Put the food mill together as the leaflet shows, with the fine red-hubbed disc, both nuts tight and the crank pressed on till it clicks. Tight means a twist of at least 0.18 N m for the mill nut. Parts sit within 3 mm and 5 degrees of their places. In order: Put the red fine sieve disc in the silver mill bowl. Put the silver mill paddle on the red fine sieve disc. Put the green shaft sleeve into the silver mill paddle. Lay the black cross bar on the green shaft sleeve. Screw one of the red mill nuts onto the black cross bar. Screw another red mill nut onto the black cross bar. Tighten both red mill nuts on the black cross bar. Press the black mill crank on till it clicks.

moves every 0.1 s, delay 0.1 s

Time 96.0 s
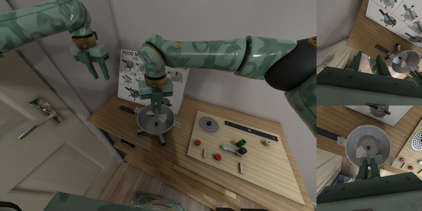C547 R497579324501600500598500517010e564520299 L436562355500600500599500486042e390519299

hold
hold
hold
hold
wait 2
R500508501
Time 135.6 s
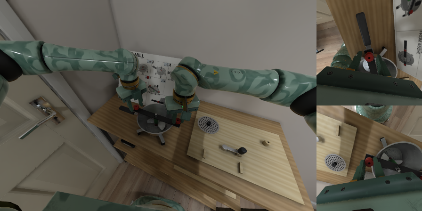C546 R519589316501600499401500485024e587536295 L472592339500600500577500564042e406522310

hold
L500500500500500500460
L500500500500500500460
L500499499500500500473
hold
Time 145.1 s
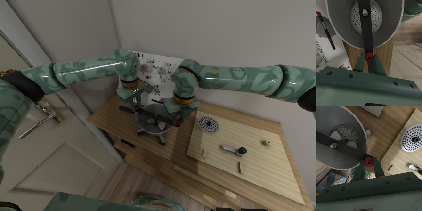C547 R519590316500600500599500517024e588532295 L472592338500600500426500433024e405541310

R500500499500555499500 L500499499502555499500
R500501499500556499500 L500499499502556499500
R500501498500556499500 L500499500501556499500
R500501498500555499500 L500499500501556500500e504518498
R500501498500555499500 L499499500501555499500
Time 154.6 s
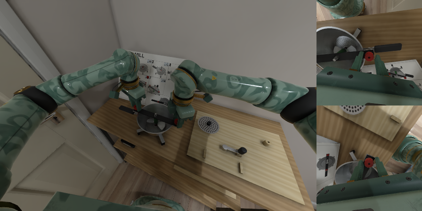C547 R519591316501600499534499406034e587542295 L472592338500600500421500562034e407552310

R500498500500444501500 L500498499499444500500
R500499499500444500500 L500499499499444499500
R500500499500445500500 L500500499499445500500
R500499499500445501500 L500500499499445500500e498489500
R500499500500444501500 L500499500499444500500
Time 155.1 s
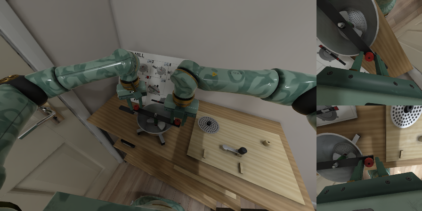C547 R519591316501600500598499478034e587535295 L472592338500600500406500467034e405544310

R501499500500444500500e501490499 L500499500500444500500
R500499500500445500500 L500500499499445500500
R500499500500445501500 L500500499499445500500
R500499499500445501500 L500499499499445500500
R500499499500444500500 L500499499499444500500
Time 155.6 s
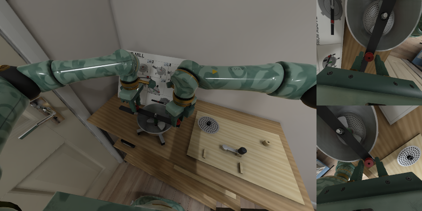C547 R519591316500600500571500571034e587529295 L472592339500600500478500402034e405537310

R500499500500444500500 L500499499499444500500
R500500500499445500500 L500499500499445500500
R500500500499445500500 L500499500499445500500
R500499500500444500500 L500499499499444500500
R500499499500444501500 L500499499499444500500
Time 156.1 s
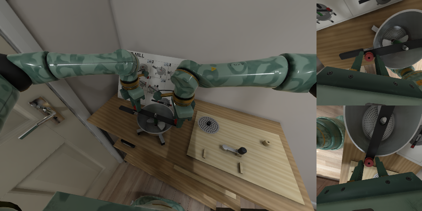C547 R519591317501600500478501598034e586523294 L472592339500600500571500429034e405530310

R500499499500445501500 L500500499499445500500
R500500500500445500500 L500500499499445500500
R500499500500444500500 L501499499499444500500
R500499499500444500500 L500499499499444500500
R500499499500448500500 L500499499499448500500
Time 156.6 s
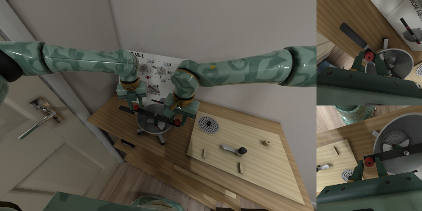C547 R519591316500600500406500533034e585518294 L472592338501600500598499522034e406522310

R500499499500467500500 L500499500500467500500
R500500500
R500500500500498500500
L500500499500500500500
hold
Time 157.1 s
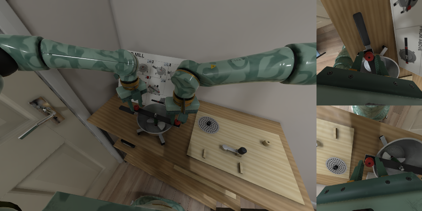C547 R519591316500600500400500494034e584517293 L472592339501600500582499558034e407518309

R500499499500500500466 L500500499500500500466
hold
hold
hold
R501499500500504500500 L499499500500504500500
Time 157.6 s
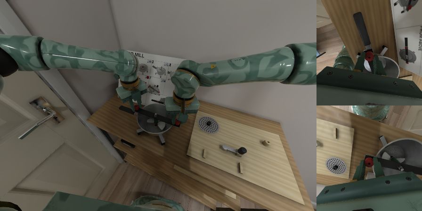C547 R519591316500600500400500494024e584517294 L472592338501600500581499558024e407518310

R501500500500523499500 L499499500500523500500
R500500500500543499500 L499499500501543500500
R500500499500554500500e504510501 L500499500501553500500
R500500499500556500500 L500499500501555500500
R500500499500555499500 L500499500502556500500
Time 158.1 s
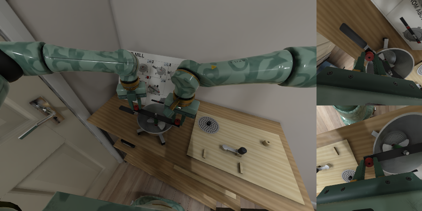C547 R519591316500600500415500553024e585519294 L472592338500600499600500501024e406522310

R500500499500555499500 L500499500502556499500
R500500499500556500500 L500499500501556499500
R500500499500556500500 L500499500501556499500
R500500499500556500500 L501499499501555499500
R500500499500555500500 L501499499501555499500
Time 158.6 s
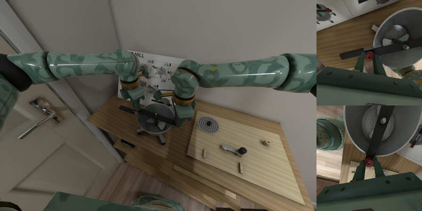C547 R519591316500600500499500600024e586523294 L472592338500600500554500416024e405530310

R500500499500555500500 L501499499501556499500
R500500499500556500500 L501499499501556500500
R500500499500556500500 L501499499501555500500
R500500499500556500500e501515501 L501499499501555499500
R499500499500556499500 L501499499501556499500
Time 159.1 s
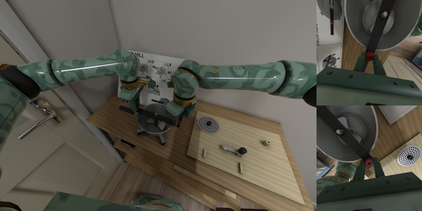C547 R519591316500600500584500554024e587528294 L472592338500600499458499409024e405537310

R499500499500556499500 L501499499501556499500
R499500499500555499500 L500499499502556499500
R499500499500555500500 L500499499502556499500
R500501498500555499500 L500499499501555499500e502518498
R500501498500556499500 L501499499501555499500
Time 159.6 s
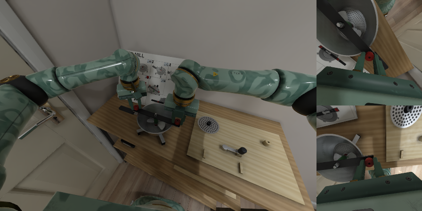C547 R519591317500600500591500458024e588535295 L472592338500600500401500487024e405544310

R500501498500556499500 L500499499501556499500
R500501498499556499500 L500499499501556499500
R500501499499555499500 L500499500501555499500
R500500499500555499500e497519500 L499498500501555500500
R500500498500556499500 L499498500501556500500
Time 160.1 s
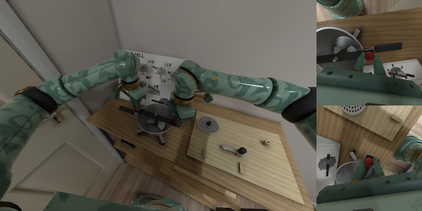C547 R519591317500600500513500401024e587542295 L472593338500600500436500577024e407553310

R500500498499552499500 L499499500501552500500e506517497
R500500498500533500500 L499498500501533500500
R501500498500513500500 L499498500501513500500
hold
hold
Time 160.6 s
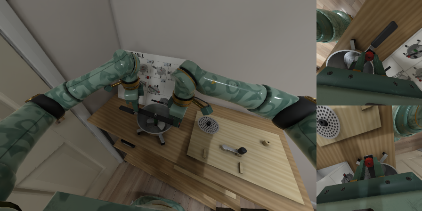C547 R519591317500600500454500411024e586549294 L472593338500600500491500600024e409559309

R501500499500499500510 L499498500501499500510
hold
hold
L500500499500500500500
R500500499500496500500 L500500499500496500500
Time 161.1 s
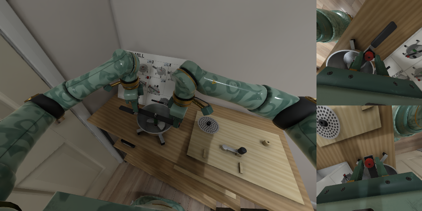C546 R519591317500600500455500411034e587549294 L472592339501600500491500600034e409559309

R500500499500478500500 L500500499499477500500
R500499499500457500500 L500499499499457500500
R500499500500446500500 L500499499499447500500
R500499500500445500500 L500500499500445500500e495486502
R500499500500445500500 L500500500500444500500
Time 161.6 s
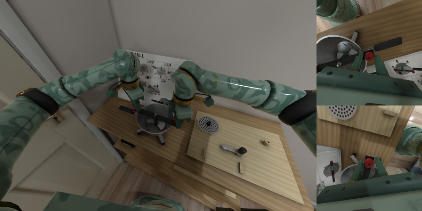C547 R519591317500600500514500401034e587545294 L472592338500600500435500576034e407554309

R500499500500445500500 L500499500499444500500
R500499500500444501500 L500499499499445500500
R500499499499444501500 L500499499499445500500
R500499499499445500500 L500499499500444500500
R500499500500445500500 L500499499500444500500e497489500
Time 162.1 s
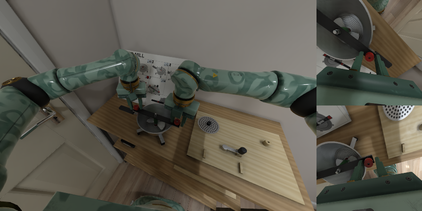C547 R519591316500600499591499459034e588536295 L472592338500600500401500486034e405546310

R500499500500444501500 L500500499499445499500
R500499499500444501500 L500500499499445499500
R500499500500445501500 L500499500499444500500
R500499500500445500500 L500499499499444500500
R500499500500445500500 L500499499499445500500
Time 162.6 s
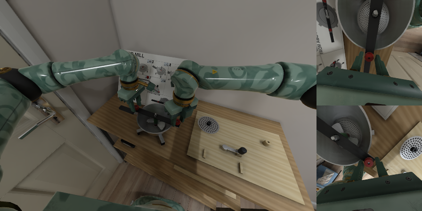C547 R519591317500600500583500555034e587529295 L472592339501600500459501409034e404539310

R500499499500444500500 L500499499499445500500
R500499499500444501500 L501499499499444500500
R500499499500445501500 L501499499499444500500
R500500500500445500500 L500499499499445500500
R500500500500444500500e497494500 L500500500499445500500
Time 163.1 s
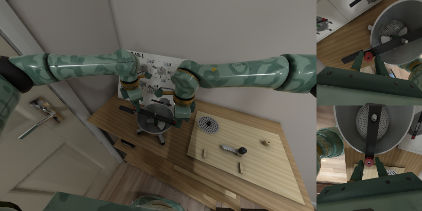C547 R519591316500600500498500600034e586523294 L472592338500600500555500417034e405531310

R500499500499444500500 L500500500499444500500
R500499500499445500500 L500499499499444500500
R500499499500445500500 L500499499499445500500
R500499499500444501500 L500499499499445500500
R500499499500444500500 L500499499499444500500
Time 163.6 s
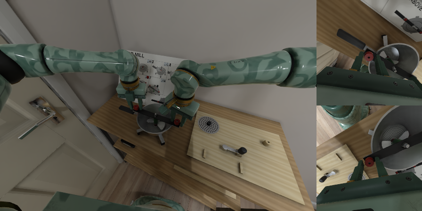C547 R519591316500600500414500552034e585519294 L472592338500600500600500502034e406524310

R501500500500448500500 L500499499499448500500
R500499500500467500500 L500500500500467500500
hold
R500499500500498500500 L500499499500498500500
hold
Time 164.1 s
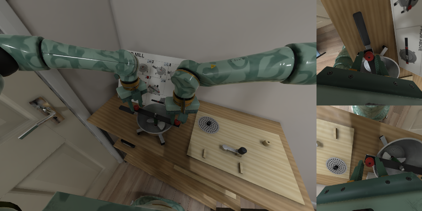C547 R519591316500600500400500494034e584516293 L472592338501600500582499558034e407518310

R500500499500500500466 L500500499500500500466
L500500500
hold
hold
R501500499500513500500 L499500500500512500500
R501500499500535499500 L499500500501533500500
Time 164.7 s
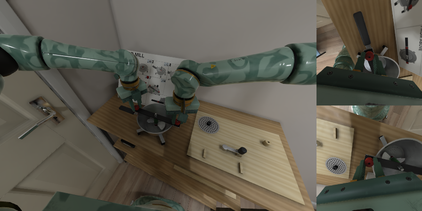C546 R519591317500600500400500494024e584517294 L472592338501600500581499558024e407518310

R501500499500552499500 L499500500501548500500
R501500499500558500500 L499500501501553500500
R501500499500558500500 L500500501502553499500
R500500499500558499500 L500500501502553499500
R500500499500558499500 L500500500501554499500
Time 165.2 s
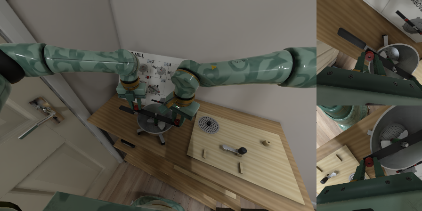C547 R519591316500600500429500571024e585519294 L472592338500600500599500485024e406524310

R500500499500557500500e504513501 L500500500501554499500
R500500499500557500500 L501500500501553499500
R500500499500558500500 L501499500501553499500
R500500499500558500500 L501499500501553499500
R500500499500558500500 L501499499501553499500
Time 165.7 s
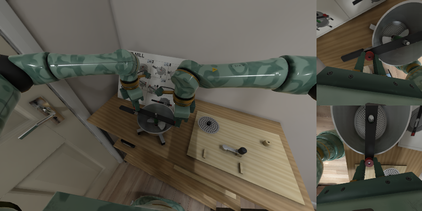C547 R519591316500600500525500597024e587525294 L472592338500600500544500410024e405531310

R500500499500558500500 L501499499501553499500
R500500499500558499500 L501499499501554499500
R499500499500557499500 L501499499501554499500
R499501499500557499500 L501499499501553499500
R499501499500558499500 L501499499501553499500
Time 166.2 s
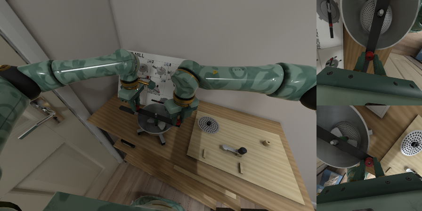C547 R519591316500600500596500527024e587530295 L472592339500600500451499413024e405538310

R500501499500558499500 L501499498501553499500
R500501499500558499500 L501499498501553499500
R500501499500558499500 L501499499501553499500
R500501498500558499500e498519500 L501499499501554499500e502519498
R500501498500558499500 L501499499501554499500
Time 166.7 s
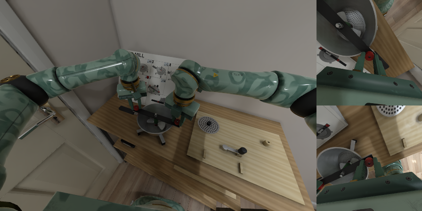C547 R519591317500600500571500430024e588537295 L472592338499600500400499490024e406545310

R500501499500545499500 L500499499501553499500
R500501499500524500500 L499499499501553499500
L499499499500542499500
L499499499500522500500
hold
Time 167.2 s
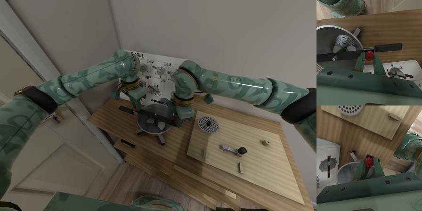C547 R519591316500600500518500402024e587543294 L472592338501600500430500572024e407553309

hold
R500501500499501499518 L499499500500501500518
hold
R500500500500500500500
hold
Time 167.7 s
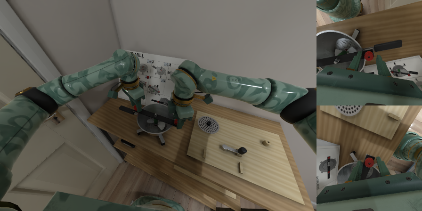C546 R519591317501600499517499401042e587543295 L472592339501600500435500576042e407553309

R500499499500497500500 L500498499
R500500499500482500500 L500491498500498500500
R500500500500465500500 L498483499500496500500
R501499499500457500500 L492470502500495500500
R500499499500455500500 L482462506500493500500
